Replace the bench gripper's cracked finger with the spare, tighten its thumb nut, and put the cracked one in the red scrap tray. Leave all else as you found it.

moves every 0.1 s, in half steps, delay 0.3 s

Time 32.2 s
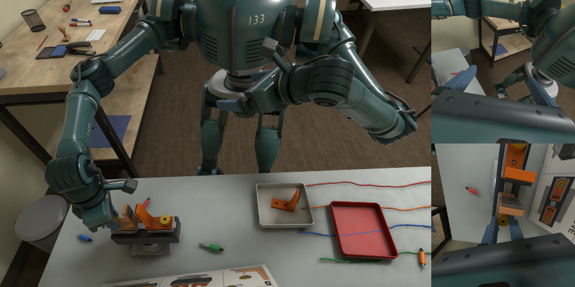C550 R428647313500600501550500413023e413592386 L506590365436549560567497574110e594611354

R500494500500432500500
hold
R500494500500496500500
hold
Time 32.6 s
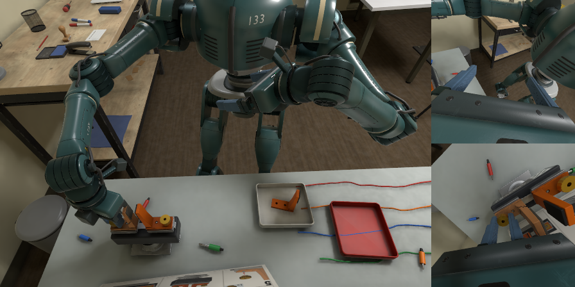C550 R428647313500600500597500477023e413591386 L506590365436549560567497574110e594611354

hold
R500494500498500501510
R500494500498500501508
hold
hold
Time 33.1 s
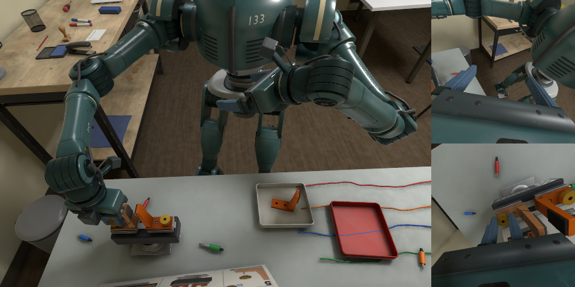C550 R428647313500600501599500488023e413591386 L506590365436549560567497574110e594611354

R500504500502508499500
R500502500502546499500
R501500502500588500500
R500502500500610500500
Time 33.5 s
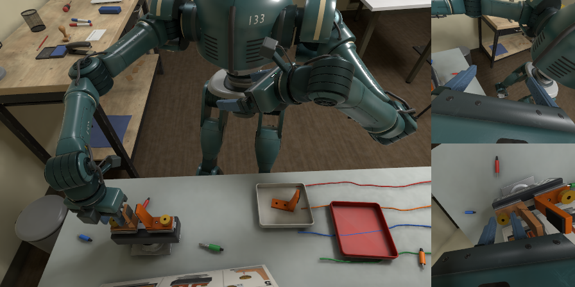C550 R428646313500600500599500488031e413590387 L506590365436549560567497574110e594611354

R500502500500614500500
R500502500500616500500
R500500500500616500500
R500500500500616500500
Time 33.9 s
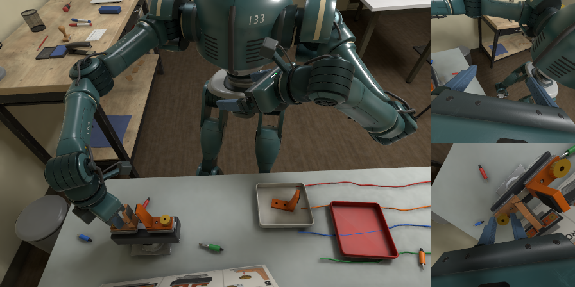C550 R428646313500600500580500440031e413591386 L506590365436549559567497574110e594611354

R500500500500614500500e501510502
R500500500500616500500
R500500500500616500500
R500500500498614501500
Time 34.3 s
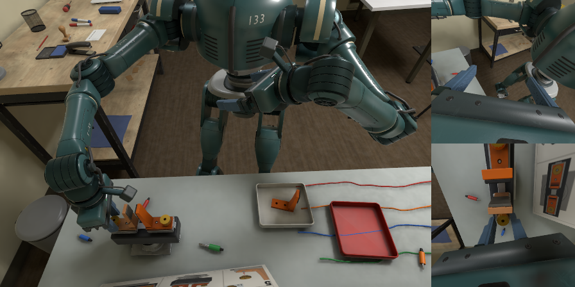C550 R428646313500600501509501400031e413591386 L506590365436549559567497574110e594611354

R500502500498614501500
R500500500499616498500
R500500500499616498500
R498500501500616500500
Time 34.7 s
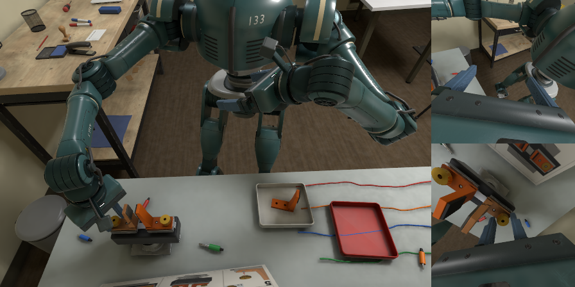C550 R428646313500600501432500427031e414593386 L506590365436549559567497574110e594611353

R500500500500616500500
R500500500500614500500
R500500500500614500500
R500502500500616500500
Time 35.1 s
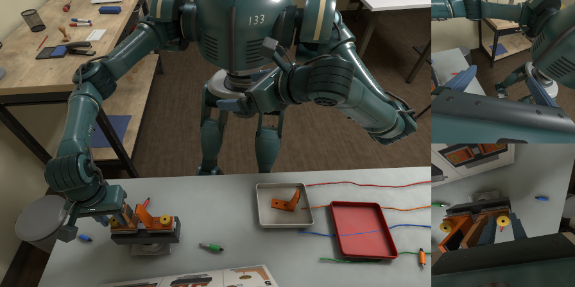C550 R428646313500600500400500502031e413594386 L506590365436549559567497574110e594611353

R500502500500614500500
R500502500500614500500
R500500500500616500500
R500500500500616500500
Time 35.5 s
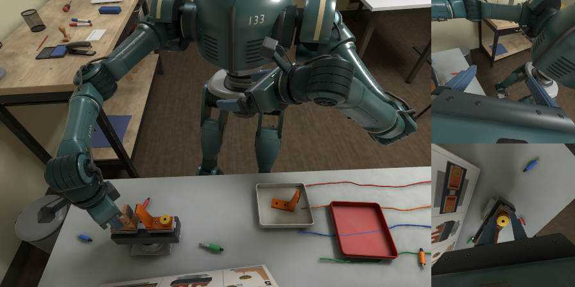C550 R428646313500600500434500575031e414595386 L506590365436549559567497574110e594611353

R500500500500616500500
R500500500500616500500e504512502
R500500500500606500500
R500502500500568500500
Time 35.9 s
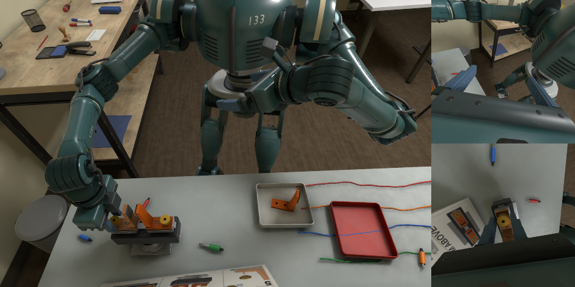C550 R428647313500600500512500599031e414596386 L506590365436549559567497574110e594611353

R500500500
R500500500500504500500
R500500500500500500469
hold
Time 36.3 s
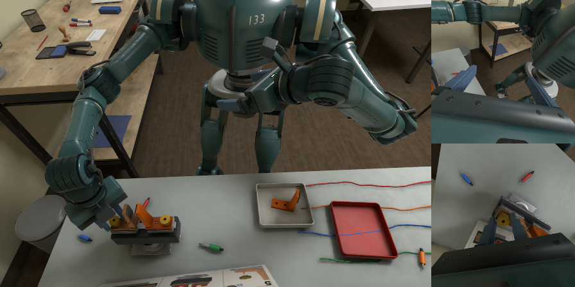C550 R428647313500600500571500570031e415598386 L506590365436549559567497574110e594611354

hold
hold
R500500500500492500500
R500500500500454500500
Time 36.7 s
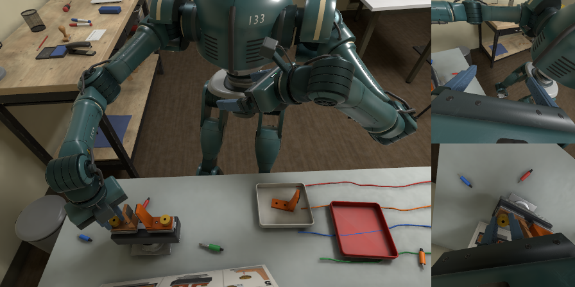C550 R428647313500600501575500566024e415598386 L506590365436549559567497574110e594611354

R500498500500410500500
R500498500500390500500
R500498500500386500500
R500498500500384500500
